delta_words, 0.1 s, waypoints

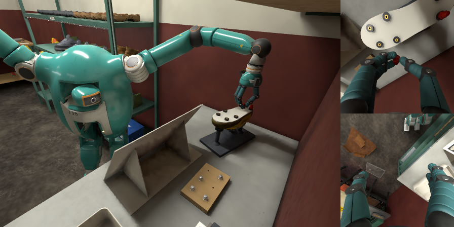R -673 132 438, 0 100 0, 100 0 7, 126, tips 0 -75 146, 12 74 147, -12 74 147. L 341 339 673, 0 100 0, 99 0 13, 7, tips 0 13 145, 12 -10 146, -12 -12 147. Base. Camera 600, 2 51 86, 100 -4 0

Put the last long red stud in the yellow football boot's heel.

R up 1 tipaway 0 L right 26 down 1 away 45 tipaway 1 ccw 20 close 7t500493497i500505498m500508497 B500500500
